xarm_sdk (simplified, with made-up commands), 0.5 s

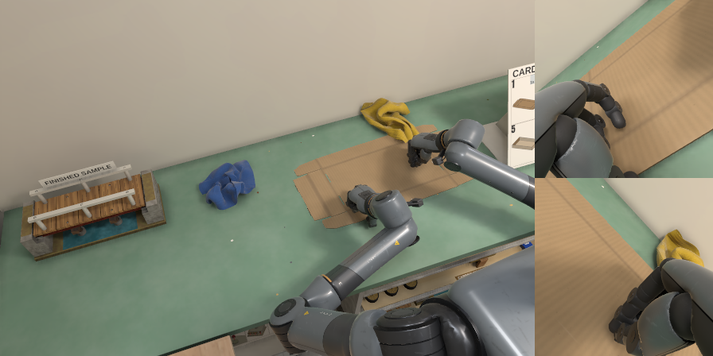R 596 -221 18, 1 0 -100, 98 20 1, 0, tips 15 46 121, 24 50 124, 6 50 124, -13 52 121. L 517 9 4, 9 0 -100, -100 0 -9, 30, tips 17 -15 108, 27 -78 109, 6 -44 75, -13 -40 67. Camera -50 464 1027, 60 -19 -77, -38 -92 -7
right.set_servo_cartesian([595.8, -220.9, 17.6, 179.2, -0.1, 101.6])
right.set_gripper_position(0)
right.move_thumb(15.0, 45.8, 121.5)
right.move_index(23.8, 50.5, 124.4)
right.move_middle(5.6, 50.4, 124.0)
right.move_ring(-13.0, 51.8, 121.1)
left.set_servo_cartesian([517.1, 9.2, 3.7, -175.1, 0.0, -89.9])
left.set_gripper_position(263)
left.move_thumb(17.2, -14.7, 108.1)
left.move_index(26.8, -78.0, 108.8)
left.move_middle(5.6, -43.9, 75.0)
left.move_ring(-13.1, -40.2, 66.7)

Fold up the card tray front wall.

right.set_servo_cartesian([593.8, -221.0, 10.4, 179.9, 0.0, 101.7])
right.move_thumb(22.2, 77.4, 102.6)
right.move_index(21.8, 29.0, 112.5)
right.move_middle(5.6, 40.1, 118.9)
right.move_ring(-13.5, 52.4, 121.1)
left.set_servo_cartesian([520.8, 8.8, 9.3, -175.0, -0.1, -89.9])
left.set_gripper_position(260)
left.move_thumb(17.7, -15.4, 108.0)
left.move_index(27.2, -78.1, 108.5)
left.move_middle(5.6, -43.9, 75.2)
left.move_ring(-13.1, -40.2, 66.8)
